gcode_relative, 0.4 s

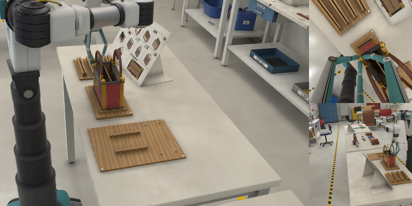R 338 229 158, 1 -7 -100, 32 -95 7, 13, tips 0 -12 198, 12 7 199, -12 5 199. Base. Camera -138 -1256 909, 41 75 -53, 90 -43 8

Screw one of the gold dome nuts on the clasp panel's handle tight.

G91 G1 X-0.3 Y-0.5 Z-0.2 A0.3 B-0.5 C-9.6 S0.0
M100 (thumb) 0.0 2.1 -1.0
M100 (index) -1.9 -1.1 -1.0
M100 (middle) 2.0 -1.0 -1.0
